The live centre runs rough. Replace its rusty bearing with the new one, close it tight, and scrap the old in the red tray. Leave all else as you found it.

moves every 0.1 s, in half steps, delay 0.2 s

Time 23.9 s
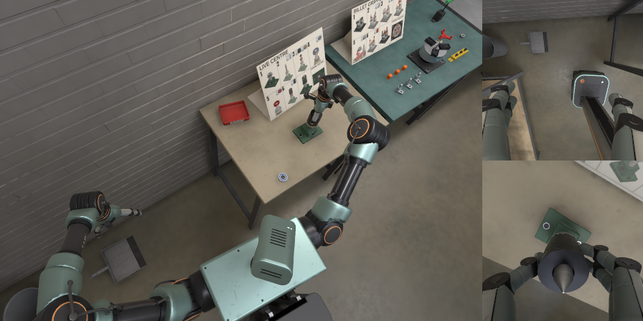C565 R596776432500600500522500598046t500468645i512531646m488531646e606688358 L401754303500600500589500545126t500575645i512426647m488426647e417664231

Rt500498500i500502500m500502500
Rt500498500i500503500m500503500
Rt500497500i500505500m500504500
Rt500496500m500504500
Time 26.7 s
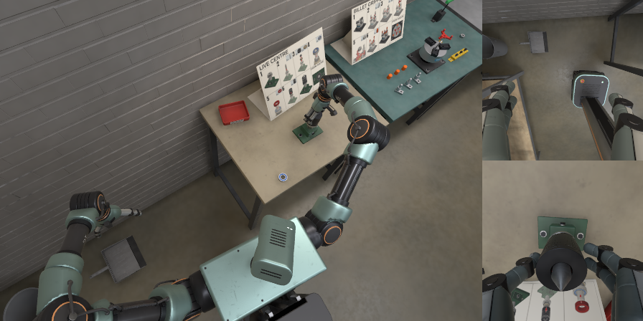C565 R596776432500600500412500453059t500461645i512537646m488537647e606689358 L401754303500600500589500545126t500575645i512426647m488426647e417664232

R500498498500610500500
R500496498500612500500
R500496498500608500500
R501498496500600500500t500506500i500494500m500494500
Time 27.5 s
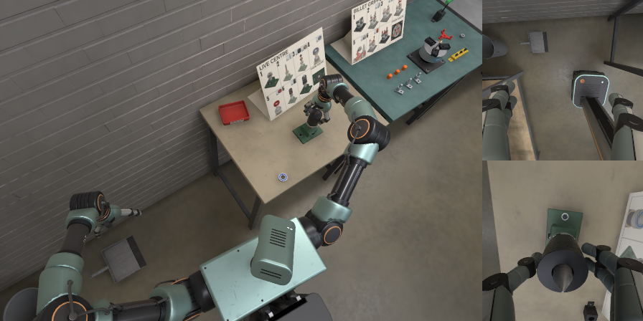C565 R596776432500600500434500575052t500465645i512534646m488534647e606689358 L401754303500600500589500545126t500575645i512426647m488426647e417664232

Rt500534487
R498496498t500536486i500473492m500473492
R498496498500486500500
R498496498500444500500t500535486
R498496498500406500500
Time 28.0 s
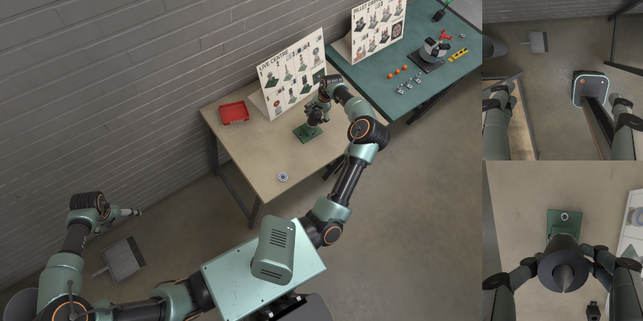C565 R596776432500600500433500574046t500468645i512530646m488531646e606689358 L402754303500600500589500545126t500575645i512426647m488426647e417664232

R498496498500390500500
R498496498500386500500
R498496498500386500500
R498496498500388500500
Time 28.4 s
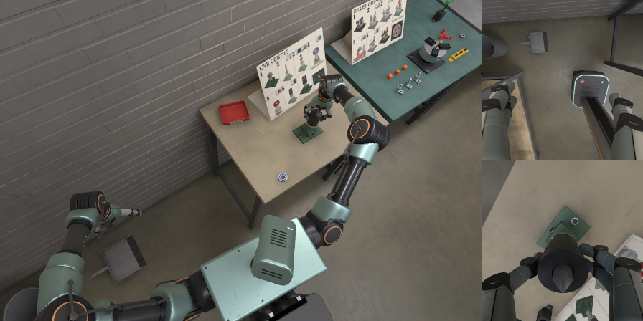C565 R596776432500600499400500506046t500467645i512530646m488531646e606689358 L402754303500600500589500545126t500575645i512426647m488426647e417664232

R496496498502390500500
R496496498502386500500
R496496498500386500500
R496496498500388500500
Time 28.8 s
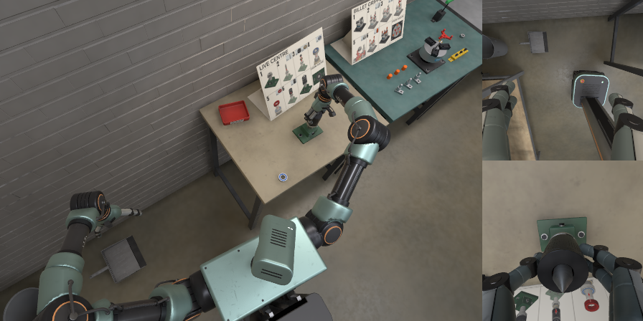C565 R597776432500600500429500430046t500467645i512530646m488531646e606688358 L402754303500600500589500545126t500575645i512426647m488426647e417664232

R496496498500386500500
R497496496500386500500
R495496495500388500500
R495496495500390502500
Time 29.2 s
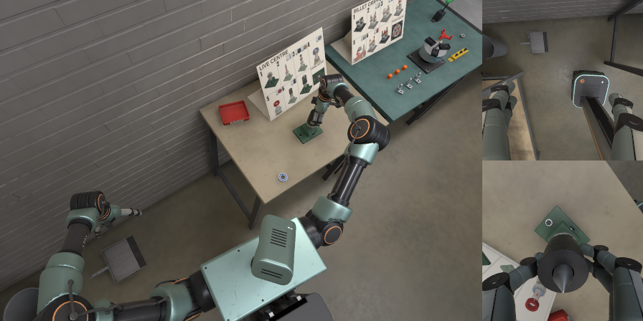C565 R597776432500600500494500400046t500468645i512530646m488531646e606689358 L402754303500600500589500545126t500575645i512426647m488426647e417664232

R497496496500388502500
R497496494500386500500
R497496494500386500500
R497496494500388500500
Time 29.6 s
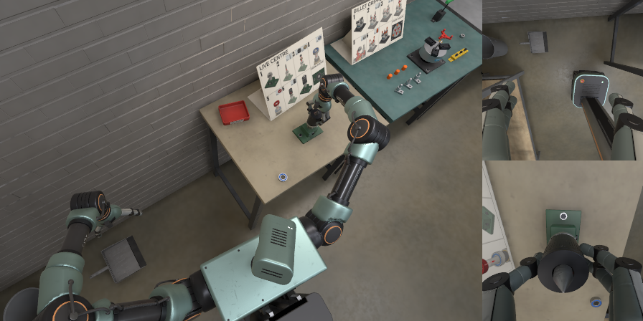C565 R596776432500600500577500436046t500468645i512530646m488531646e606689358 L402754304500600500589500545126t500575645i512426647m488426647e417664231

R497496494500390500500
R497496494500388500500
R499496494500386502500
R499496494500388502500
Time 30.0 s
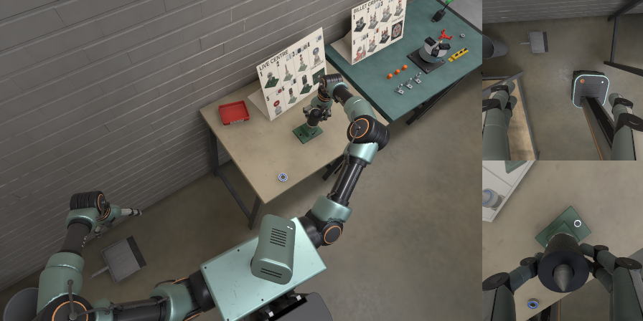C565 R596776432500600500599500514046t500468645i512531646m488531646e606688358 L402754303500600500589500545126t500575645i512426647m488426647e417664231

R499496494500386500500
R499496496500388500500
R501496496500390502500
R501496496500400502500t500524493i500482496m500481496
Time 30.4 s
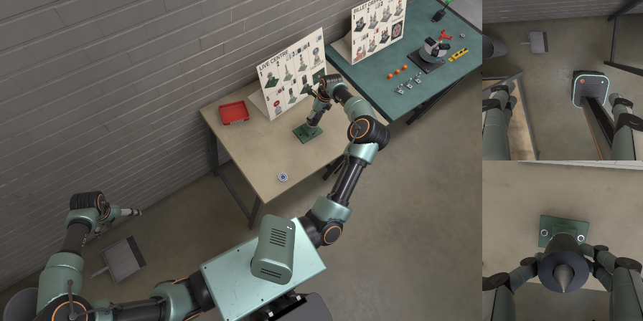C565 R596776432500600500564500577046t500468645i512531646m488531646e606688358 L401754303500600500589500545126t500575645i512426647m488426647e417664231

R501496496500440500500t500506499i500496499m500495499
R501496496500476500500t500499500i500501500m500501500
Rt500498500i500502500m500502500
Rt500497500i500503500m500503500
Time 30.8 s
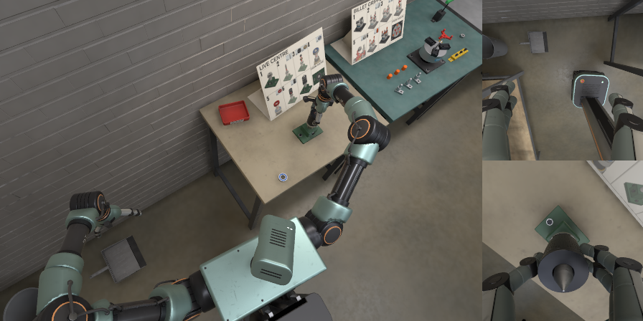C565 R596776432500600500510500600049t500466645i512532646m488533646e606688358 L401754303500600500589500545126t500575645i512426647m488426647e417664231

Rt500497500i500503500m500503500
Rm500503500
R500498498500512500500i500502500
R500498498500554500500t500499500i500502500
R500498498500592500500m500501500
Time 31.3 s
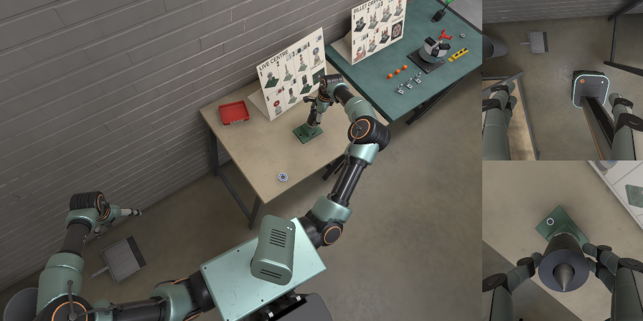C565 R596776432500600500511500599056t500463645i512535646m488536646e606688358 L401754303500600500589500545126t500575645i512426647m488426647e417664232

R500498498500608500500
R500498498500610500500
R501498496500610500500
R501498496500610500500
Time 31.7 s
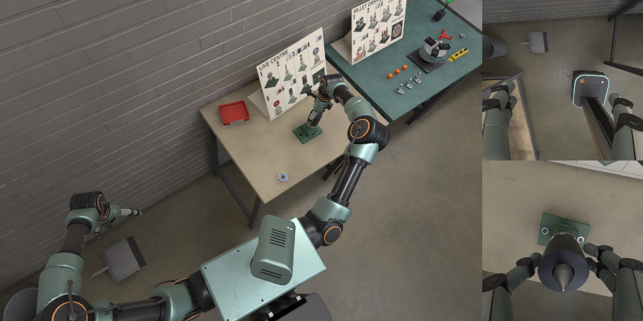C565 R596776432499600500578500563057t500462645i512537646m488537646e606688358 L401754303500600500589500545126t500575645i512426647m488426647e417664232

R500496498500610500500
R500496498500612500500
R499498496500610500500
R499498496500612500500
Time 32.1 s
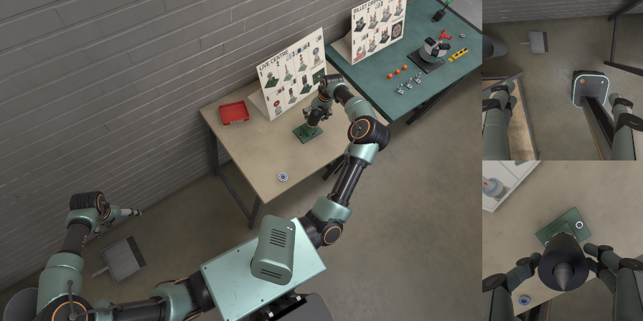C565 R596776432499600500599501485058t500462645i512537646m488537646e606688358 L401754303500600500589500545126t500575645i512426647m488426647e417664232

R500498498498612500500
R500498498498610500500
R500498498500612498500
R500496498500610498500
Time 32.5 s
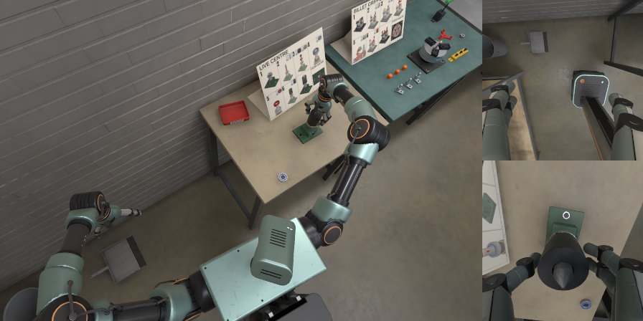C565 R596776432499600499555500416058t500462645i512537646m488537646e606689358 L401754303500600500589500545126t500575645i512426647m488426647e417664232

R501496496500612500500
R501498496500610500500
R500498498500612500500
R500498498500610500500
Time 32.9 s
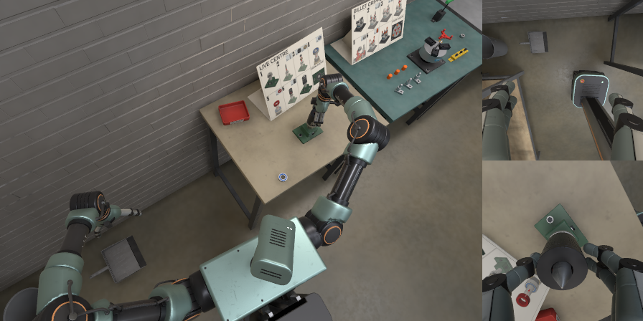C565 R596776432500600500485500401058t500462645i512537646m488537646e606688358 L401754303500600500589500545126t500575645i512426647m488426647e417664232

R501498496500610500500
R501498496500612500500
R500498498500612500500
R500498498500610500500
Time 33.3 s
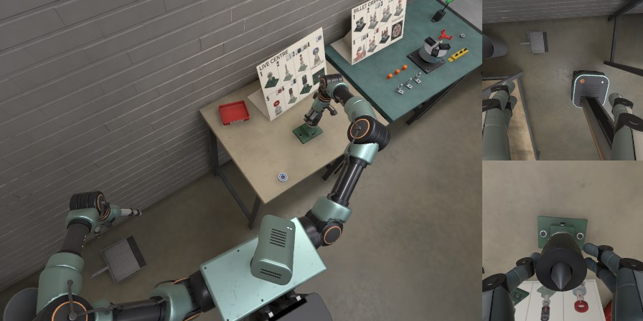C565 R596776432500600500411500454058t500462645i512537646m488537646e606688358 L401754303500600500589500545126t500575645i512426647m488426647e417664232

R500498498500610500500
R501496496500612500500
R501496496500612500500
R501498496500598500500t500506500i500494500m500494500
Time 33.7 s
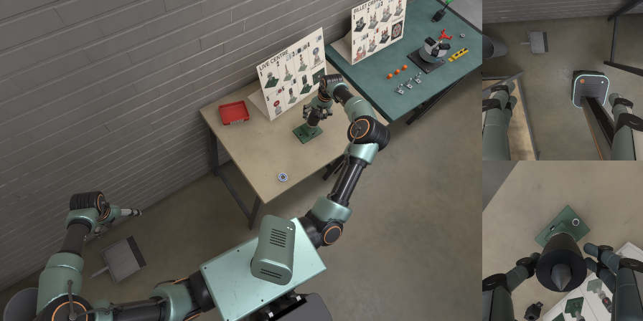C565 R596776432500600500406500535058t500462645i512537646m488537646e606688358 L401754303500600500589500545126t500575645i512426647m488426647e417664232

R500498498500562500500t500502500i500499500m500499500
R500498498500524500500t500511498i500491499m500491499
Rt500523494i500483497m500483496
Rt500534488i500475493m500474493
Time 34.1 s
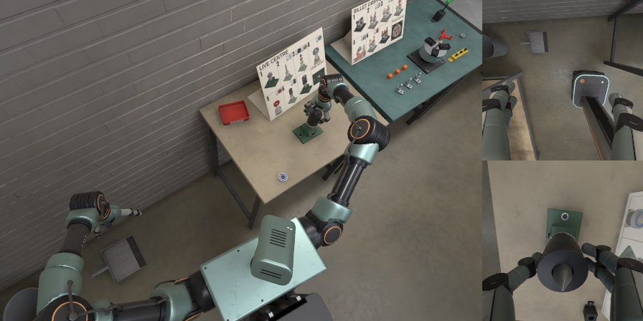C565 R596776432500600500434500575051t500465645i512533646m488533646e606688358 L402754303500600500589500545126t500575645i512426647m488426647e417664232

R498496498500500500500t500533487i500476493
Rt500536486i500473492m500473492
R498496498500486500500t500535486
R498496498500444500500
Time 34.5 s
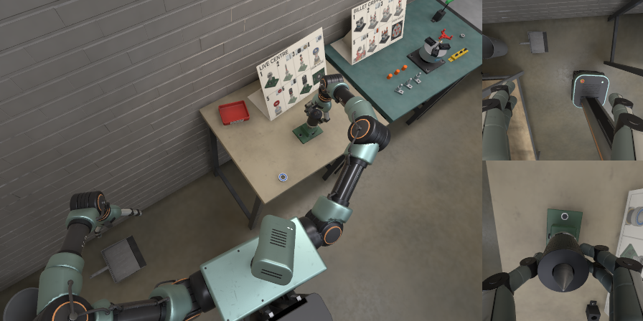C565 R596776432500600500434500575046t500468644i512531646m488531646e606688358 L402754303500600500589500545126t500575645i512426647m488426647e417664232

R498496498500406500500
R496496498500390500500
R496496498500386500500
R496496498500386500500
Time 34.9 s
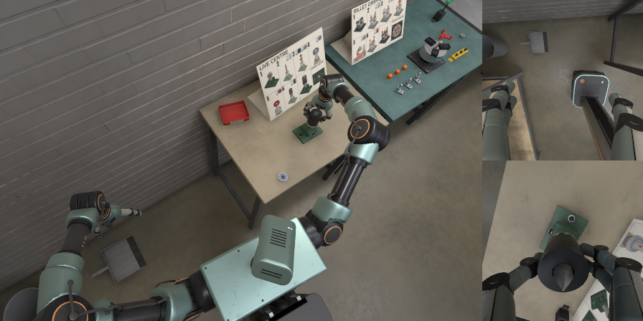C565 R596776432500600500404500527046t500468645i512531646m488531646e606688358 L402754303500600500589500545126t500575645i512426647m488426647e417664232

R496496498500384500500
R497496496502386500500
R497496496502388500500
R497496496500386500500
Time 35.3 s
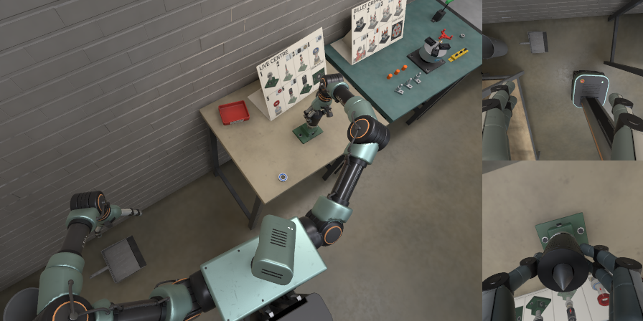C565 R596776432500600500415500447046t500468645i512531646m488530646e606688358 L402754304500600500589500545126t500575645i512426647m488426647e417664232

R497496496500388500500
R497496496500388500500
R497496496500386500500
R497496496500386500500
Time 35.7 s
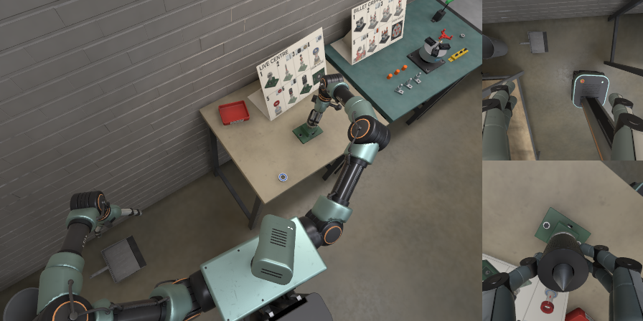C565 R596776432500600500483500402046t500468645i512531646m488531646e606688358 L402754304500600500589500545126t500575645i512426647m488426647e417664232

R497496496500386500500
R497496496500388500500
R497496496500386500500
R499496496500386500500
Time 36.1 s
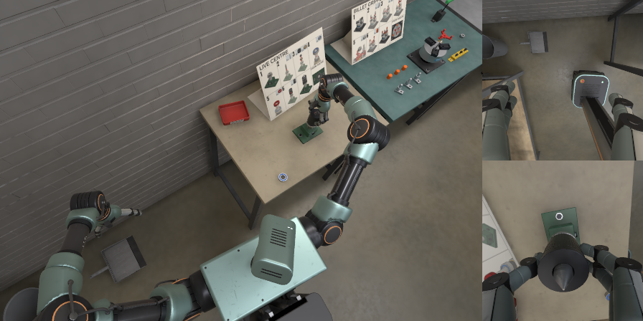C565 R596776432500600500562500421046t500468644i512531646m488531646e606688358 L402754303500600500589500545126t500575645i512426647m488426647e417664231

R499496496500386500500
R499496496500386502500
R499496496500390502500
R499496496500392500500
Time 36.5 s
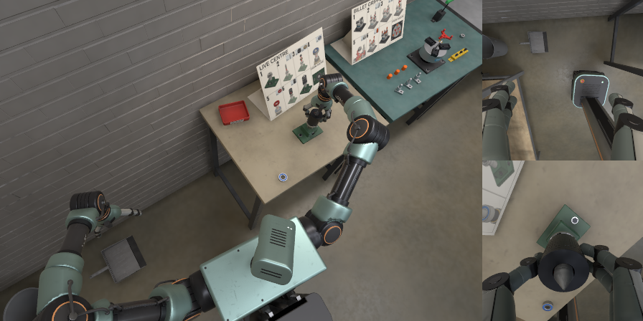C565 R596776432500600499600500495046t500468644i512531646m488531646e606688358 L401754303500600500589500545126t500575645i512426647m488426647e417664231

R499496496502388500500
R499496496500388502500
R501496496500390502500
R501496496500390500500
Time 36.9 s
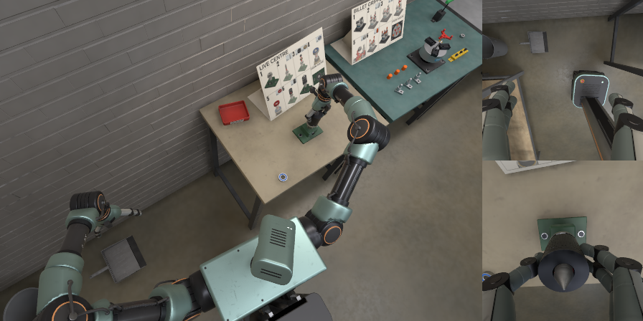C565 R596776432500600500571500571046t500468644i512531646m488531646e606688358 L402754303500600500589500545126t500575645i512426647m488426647e417664231

R498496498500402500500t500524493i500482496m500482496
R498496498500438500500t500506499i500496499m500496499
R498496498500474502500t500499500i500501500m500501500
Rt500498500i500502500m500502500
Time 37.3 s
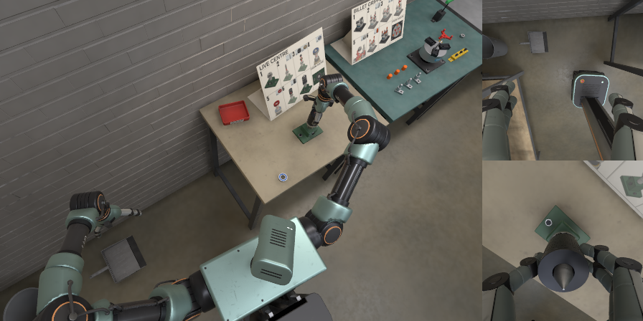C565 R596776432500600500512500599047t500467645i512531646m488531646e606688358 L402754303500600500589500545126t500575645i512426647m488426647e417664232

Rt500497500i500503500m500503500
Rt500497500i500503500m500503500
R501498496i500503500m500503500
R502498496500512500500
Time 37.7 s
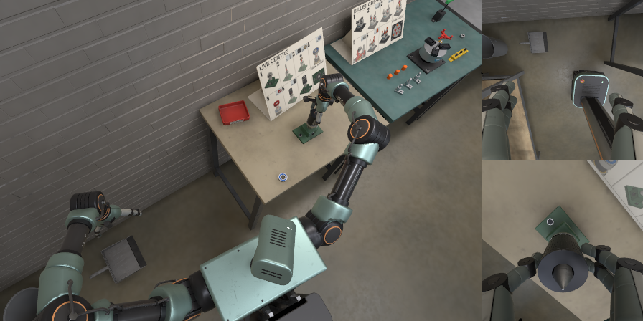C565 R596776432500600500509500600054t500464645i512534646m488535646e606688358 L401754303500600500589500545126t500575645i512426647m488426647e417664232

R502498498500552500500i500502500m500502500
R500498498500590500500t500499500
R499498496500604498500
R501498496500608498500
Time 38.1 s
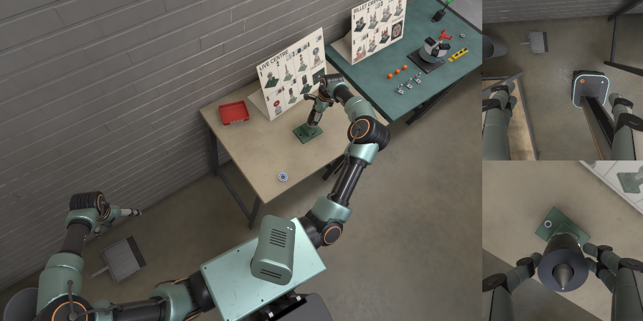C565 R596776432499600500543500590057t500462645i512537646m488537646e606688358 L401754303500600500589500545126t500575645i512426647m488426647e417664232

R500498498500608500500t500499501
R500498498500608500500
R500498498500608500500
R500496498500606500500
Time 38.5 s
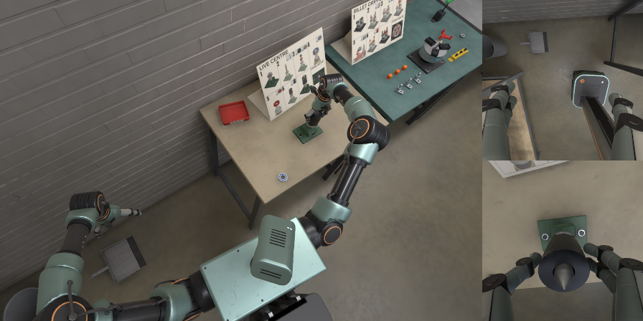C565 R596776432500600500595500530059t500461646i512537646m488537646e606688358 L401754303500600500589500545126t500575645i512426647m488426647e417664232

R501496496500606500500
R501498496500606500500
R500498498500608500500
R500498498500606498500
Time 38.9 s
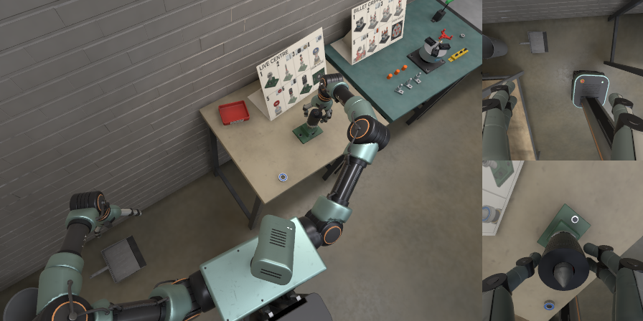C565 R596776432500600500588500452059t500461646i512537646m488537646e606688358 L401754303500600500589500545126t500575645i512426647m488426647e417664232

R500498498500608498500
R501498496500608500500
R501498496500606500500
R501496496500608500500
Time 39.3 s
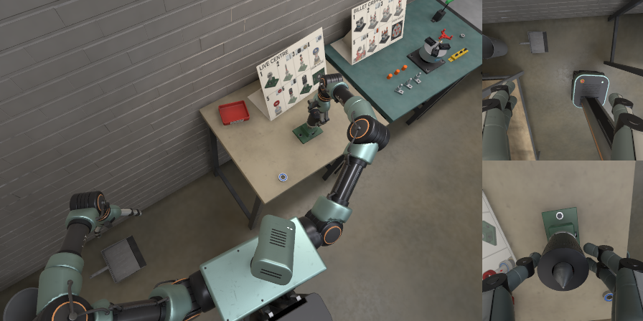C565 R596776432500600500528500404059t500461646i512537646m488537646e606688358 L401754303500600500589500545126t500575645i512426647m488426647e417664232

R500496498500608500500
R500498498500594500500t500506500i500494501m500494501
R498498498500558500500t500502499i500499500m500499500
R499498496500526500500t500512498i500491499m500491499
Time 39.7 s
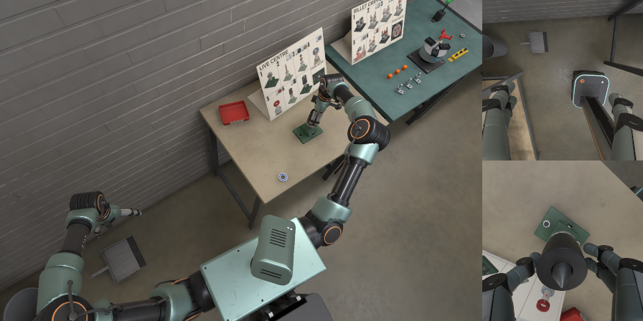C565 R596776432500600500453500412057t500462646i512536646m488536646e606688358 L401754303500600500589500545126t500575645i512426647m488426647e417664232

R501498496t500524493i500483496m500483496
Rt500535487i500474493m500474493
Rt500534487i500475493
Rt500536486i500472492m500474492
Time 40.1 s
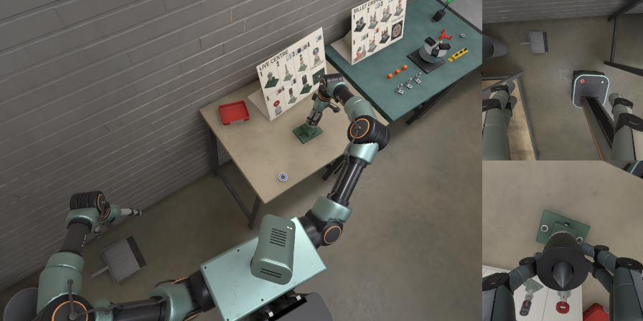C565 R596776432499600500443500418046t500467645i512531646m488530646e606688358 L401754304500600500589500545126t500575645i512426647m488426647e417664231

R499496494500486500500
R499496494500444500500
R501496494500406500500
R501496494500390500500
R501496494502388500500
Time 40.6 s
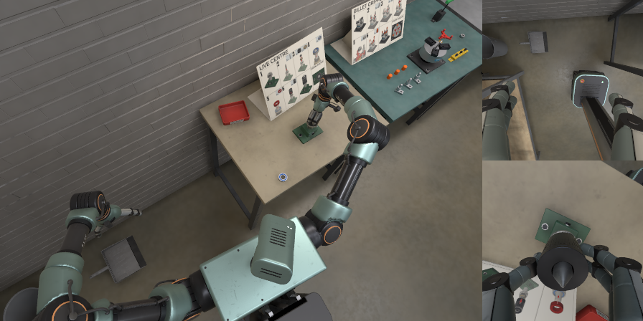C565 R596776432499600500467499406046t500467645i512531646m488529646e606688358 L402754304500600500589500545126t500575645i512426647m488426647e417664231

R501496496502388500500
R501496496502388500500
R500496498500388500500
R500496498500392500500
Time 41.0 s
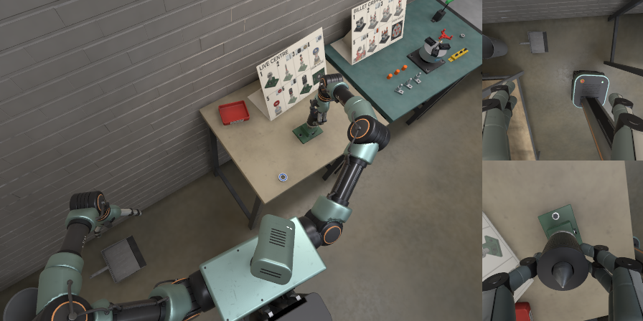C565 R596776432500600500548500412046t500467645i512531646m488529646e606688358 L401754303500600500589500545126t500575645i512426647m488426647e417664231

R500496498502392500500
R500496498502388502500
R500496498502390502500
R500496500500390500500
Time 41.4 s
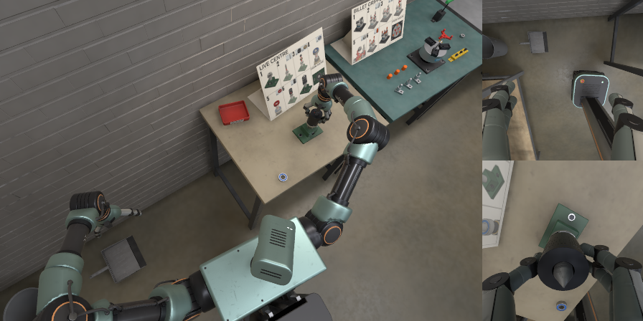C565 R596776432500600499594499466046t500468645i512531646m488530646e606688358 L401754303500600500589500545126t500575645i512426647m488426647e417664232

R498496500500392500500
R498496500500392502500
R498496500500390502500
R498496500500396502500
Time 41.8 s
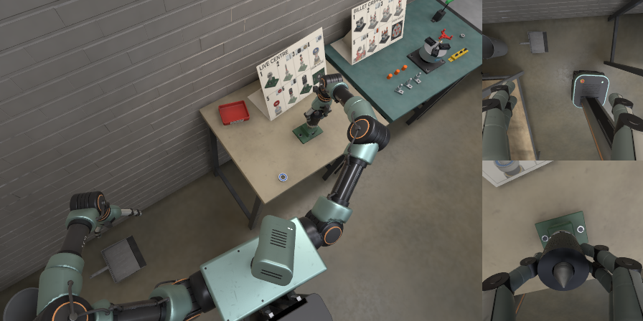C565 R596776432501600500584500554046t500468645i512531646m488530646e606688358 L402754303500600500589500545126t500575645i512426647m488426647e417664232

R496496499500418502500
R496496498500444502500
R496488498500472502500
R496482498
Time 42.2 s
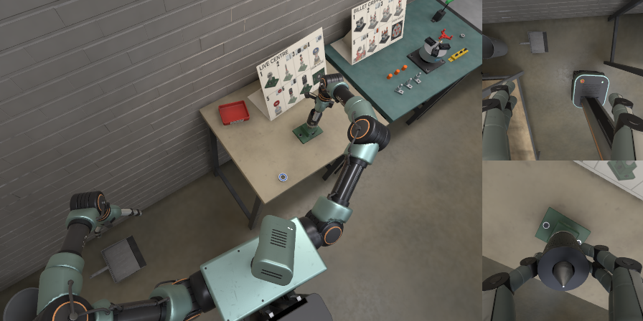C565 R596775432500600500536500593046t500468645i512531646m488530646e606688358 L402754303500600500589500545126t500575645i512426647m488426647e417664232

hold
hold
hold
hold
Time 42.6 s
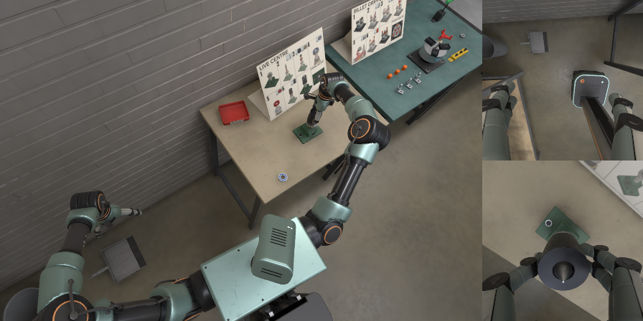C565 R596774432500600499523501597046t500468645i512531646m488530646e606688358 L402754304500600500589500545126t500575645i512426647m488426647e417664231

hold
R499470496
R499444496500504500500
R499418496500506498500
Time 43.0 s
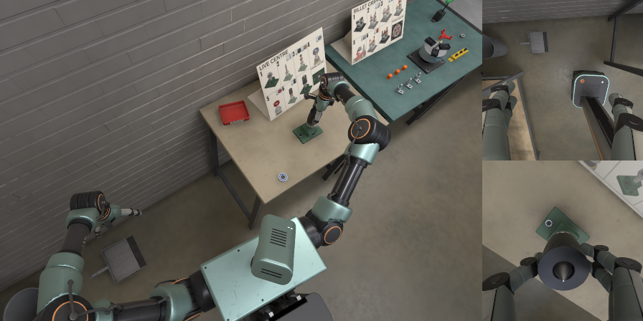C565 R596772432499600499524501597046t500468645i512531646m488530646e606687357 L402754304500600500589500545126t500575645i512426647m488426647e417664231

R503404494500506498500
R519416492500508500500
R538444489500508500500
R561490483500508500500
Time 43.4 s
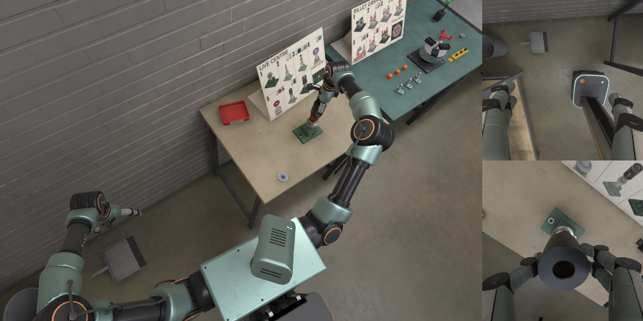C565 R597755432500600500529500596046t500468645i512531646m488530646e607682354 L401754303500600500589500545126t500575645i512426647m488426647e417664231

R575528481500510500500
R573562481500510500500t500534487i500471490
R561576483500510500500
R557586481500512500500
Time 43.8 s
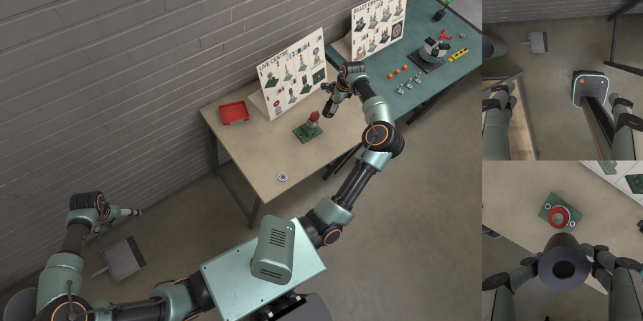C565 R612760429500600500535500594046t500468645i512531646m488530646e617687350 L402754303500600500589500545126t500575645i512426647m488426647e417664231

R555584483500510498500
R555584483500510498500
R555584483500510500500
R550578484502508500500
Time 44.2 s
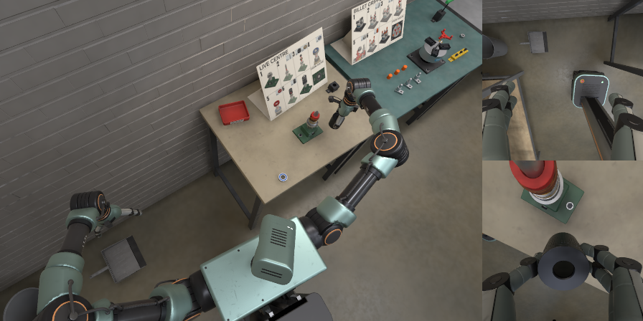C565 R624780426500600499543501590046t500468645i512531646m488530646e626699349 L402754304500600500589500545126t500575645i512426647m488426647e417664232

R544574487502508498500
R528562489500508498500
R511544493500506500500
R501526496500506500500
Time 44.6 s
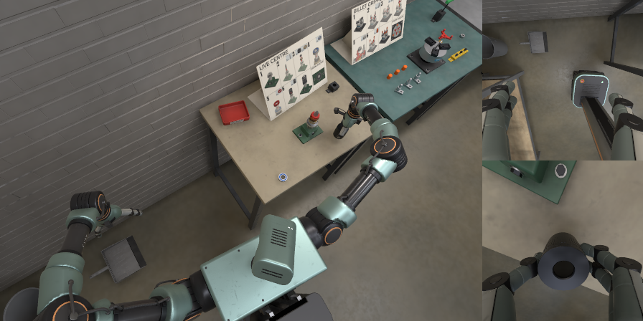C565 R634797424500600499549501587046t500468645i512531646m488530646e628707351 L402754303500600500589500545126t500575645i512426647m488426647e417664232

R498514498t500527492i500478494m500480495
R498504498502502500500t500509498i500492499m500493499
R499500496t500499500i500501500m500501500
Rt500498500i500502500m500502500
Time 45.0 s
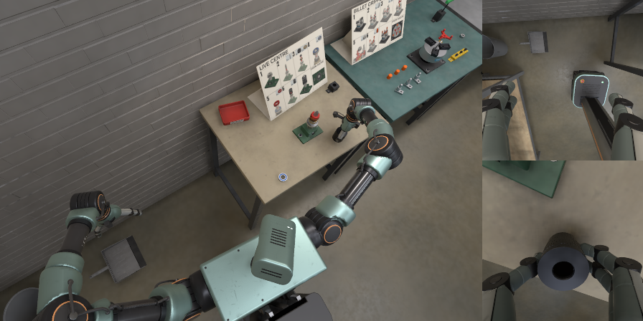C565 R634802424500600500551500586047t500467645i512531646m488530646e627708352 L401754303500600500589500545126t500575645i512426647m488426647e417664232

Rt500498500i500503500m500503500
Rt500497500i500504500m500504500
Rt500495500i500505500m500506500
Rt500497500i500503500
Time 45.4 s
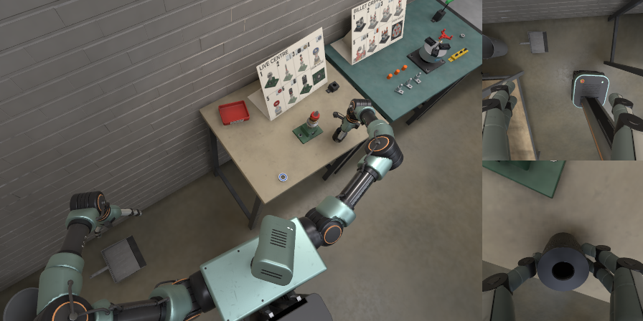C565 R634803424500600500551500586053t500464645i512535646m488534646e627709352 L402754303500600500589500545126t500575645i512426647m488426647e417664232

R499492496t500496500i500504500m500505500
R501472496t500496500i500505500m500505500
R498448498i500504500
R490424499
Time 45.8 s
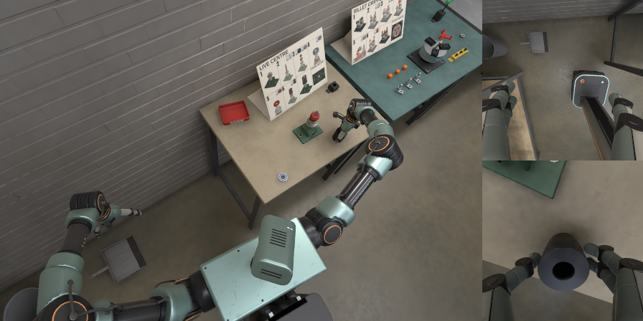C565 R634800424500600500551500586063t500459645i512540647m488540646e628708351 L401754303500600500589500545126t500575645i512426647m488426647e417664232

R480410501
R457412505
R438416510t500501500i500499500m500499500
R432422512t500505500i500497500m500497500
